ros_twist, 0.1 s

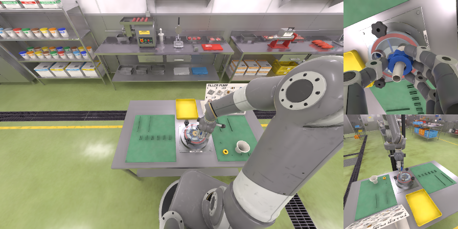R 461 147 191, 11 1 -99, -99 -6 -11, 47, tips 0 -37 176, 30 15 178, 0 34 178, -30 20 177. Base. Camera 8 188 910, 55 25 -80, 41 -91 0

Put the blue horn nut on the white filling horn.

twist: {linear: {x: 0.016, y: -0.003, z: 0.000}, angular: {x: 0.00, y: 0.00, z: 0.00}}
gripper: {position: 0.032}
thumb: {thumb_x: 0.000, thumb_y: 0.000, thumb_z: 0.000}
index: {index_x: 0.000, index_y: 0.000, index_z: 0.000}
middle: {middle_x: 0.000, middle_y: 0.000, middle_z: 0.000}
ring: {ring_x: 0.000, ring_y: 0.000, ring_z: 0.000}
cmd_vel: {linear: {x: 0.000, y: 0.000}, angular: {z: 0.00}}
